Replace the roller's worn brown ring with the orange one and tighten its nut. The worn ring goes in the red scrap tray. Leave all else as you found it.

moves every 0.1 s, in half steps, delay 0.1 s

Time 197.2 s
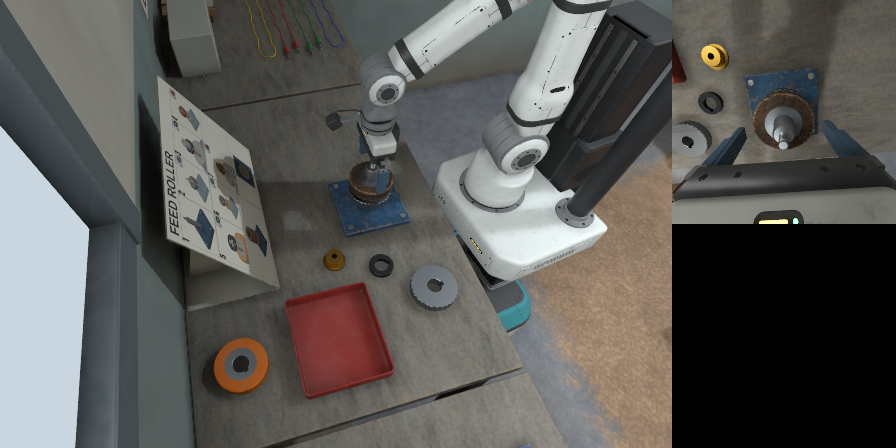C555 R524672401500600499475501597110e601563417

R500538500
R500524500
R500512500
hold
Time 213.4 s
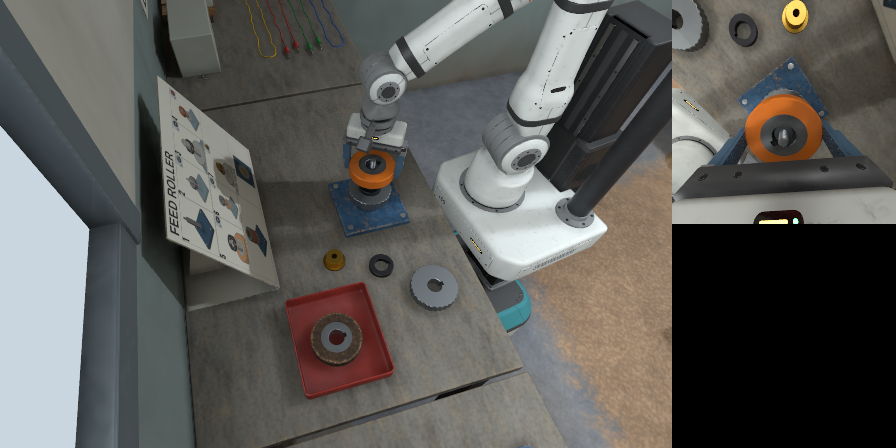C555 R523670402500600499404501527099e601563417

R500534500
R500538500
R500532500
R500526500500500500514
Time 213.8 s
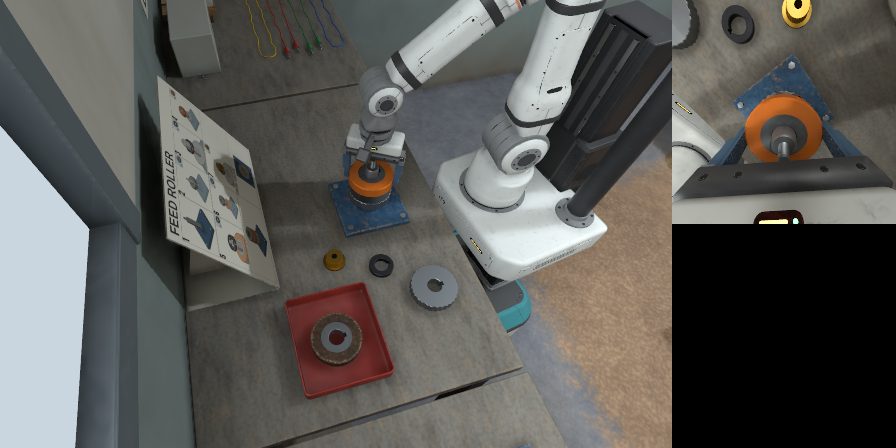C555 R523678402500600499404501527099e597563416

hold
hold
hold
hold
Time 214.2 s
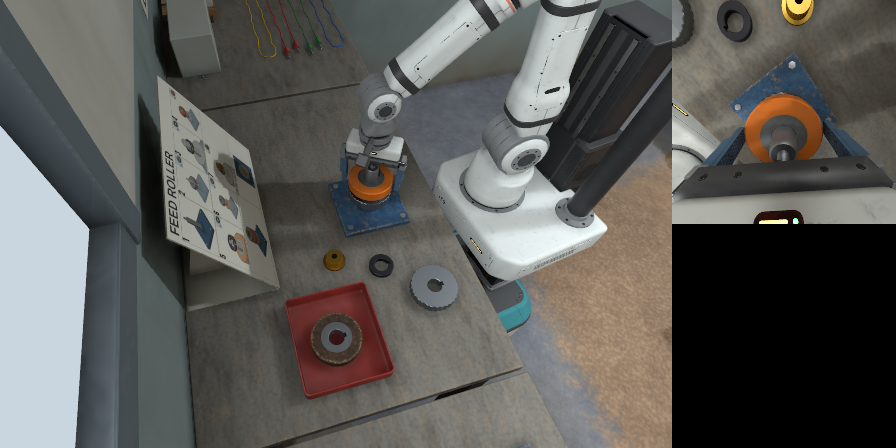C555 R523680402501600499404501527110e594563415

R502488502
R502470502
R500448502
R500432500
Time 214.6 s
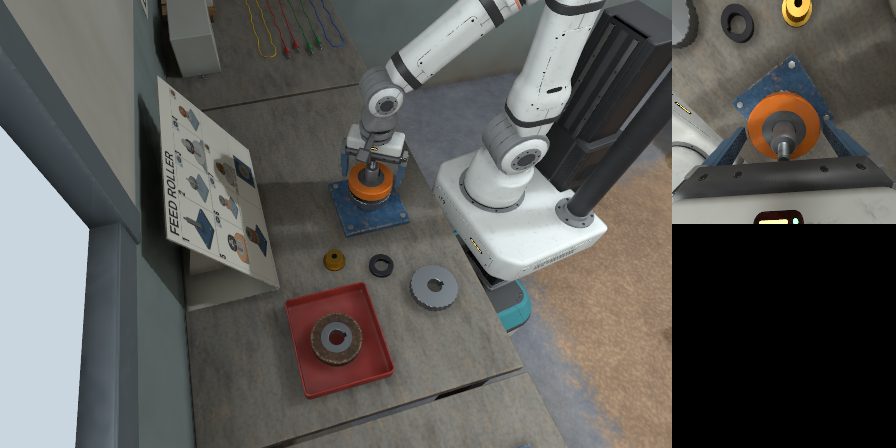C555 R524676402500600499404501527110e597563416

R500424498
R501424496500502500500
R500444488500510500500
R498470477500518500500
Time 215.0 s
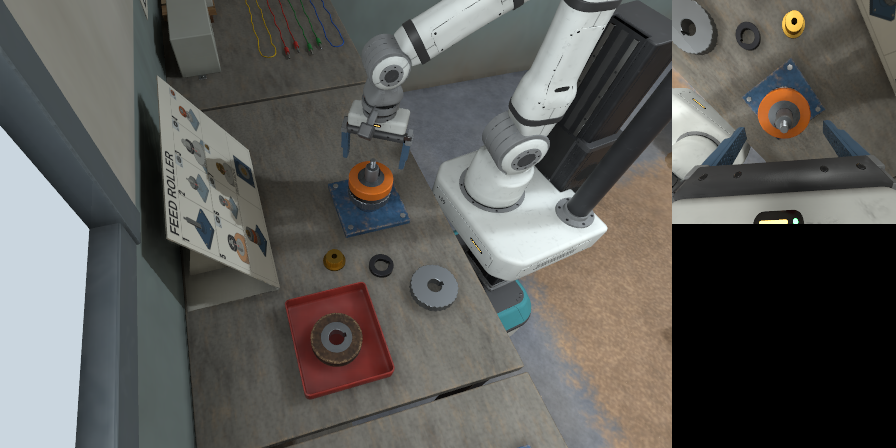C555 R523660401500600499404500528110e606563418

R500502457500526500500
R501524439500534498466
R500538421500544498500
R499544408500550500500
